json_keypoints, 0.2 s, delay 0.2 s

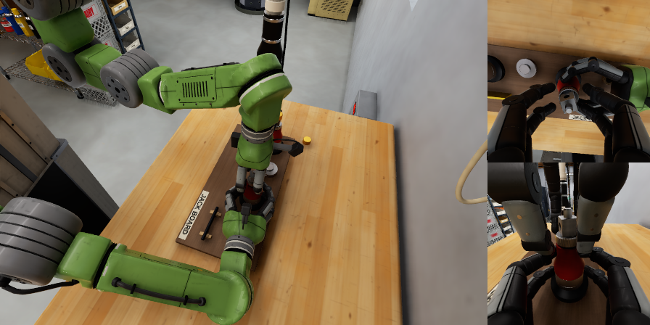R 484 35 64, 9 98 -18, 100 -9 0, 26, tips 19 -20 146, 18 22 146, -18 29 146, -18 -28 146. L 483 36 113, 0 0 -100, -12 -99 0, 41, tips 19 28 147, 18 -28 147, -18 -28 147, -18 28 147. Base. Camera 488 -290 589, -5 61 -79, 99 11 2
{"right": {"points": [474.1, -83.0, 85.9, 461.4, 36.6, 63.9, 507.5, 32.5, 64.0], "thumb": [18.5, -20.4, 145.9], "index": [18.4, 21.8, 146.1], "middle": [-18.4, 29.1, 146.0], "ring": [-18.4, -28.4, 145.7]}, "left": {"points": [482.9, 36.1, 233.4, 479.2, 5.9, 113.5, 486.6, 66.0, 113.4], "thumb": [18.5, 28.0, 146.8], "index": [18.4, -28.5, 146.5], "middle": [-18.4, -28.3, 146.7], "ring": [-18.4, 28.2, 146.6]}, "base": [0.0, 0.0, 0.000]}

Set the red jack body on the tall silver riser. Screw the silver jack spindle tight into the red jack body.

{"right": {"points": [474.4, -83.3, 85.1, 469.0, 35.7, 63.8, 500.0, 33.0, 63.9], "thumb": [18.3, -6.9, 140.4], "index": [19.4, 5.7, 140.5], "middle": [-17.4, 11.9, 141.9], "ring": [-17.4, -9.9, 141.2]}, "left": {"points": [487.4, 36.4, 259.3, 483.7, 6.3, 139.3, 491.1, 66.4, 139.3], "thumb": [18.5, 28.0, 146.7], "index": [18.4, -28.7, 146.8], "middle": [-18.4, -28.0, 146.6], "ring": [-18.4, 27.9, 146.3]}, "base": [0.0, -0.1, 0.000]}
